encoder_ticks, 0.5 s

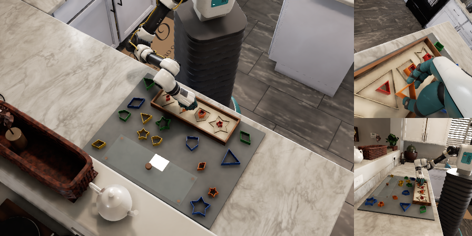R joints 4 43 119 70 -84 -36, 398 -283 80, 0 -1 -100, 49 87 -1, 25, tips 15 27 124, 24 67 125, 6 65 125, -10 43 56, -22 42 51. Torso joints 454. Base. Camera 1363 -679 1642, -50 18 -85, 33 94 1
2089,2540,3401,2849,1089,1639,25,15,27,124,24,67,125,6,65,125,-10,43,56,-22,42,51,454,0,0,2048

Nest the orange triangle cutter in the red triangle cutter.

2010,2598,3464,2911,1130,1593,9,16,37,122,23,62,124,6,61,124,-10,43,56,-21,42,51,454,0,0,2048
